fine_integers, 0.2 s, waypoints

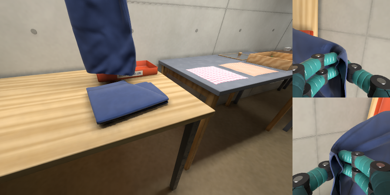R 748 -103 536, 78 22 -58, -56 -16 -81, 0, tips 0 -8 146, 12 4 146, -12 6 148. L 725 30 536, 81 6 -59, 59 4 81, 0, tips 0 5 146, 12 -13 146, -12 -10 148. Base. Head -20 32. Camera 193 -31 264, 80 -29 -53, -34 -94 0
74839,-10320,53578,-18280,13788,-7048,0,0,-845,14585,1152,443,14636,-1152,572,14785,72535,2979,53575,16031,17209,8766,0,0,519,14588,1151,-1293,14582,-1152,-965,14773,0,0,0,-3486,5593

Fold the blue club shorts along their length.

74801,-10295,53651,-18270,13784,-7060,0,0,2413,12490,1151,-1933,13231,-1151,-2184,13191,72506,3003,53629,16021,17200,8771,0,0,-1056,13782,1152,-443,14202,-1152,616,14084,1,38,1,-3488,5593
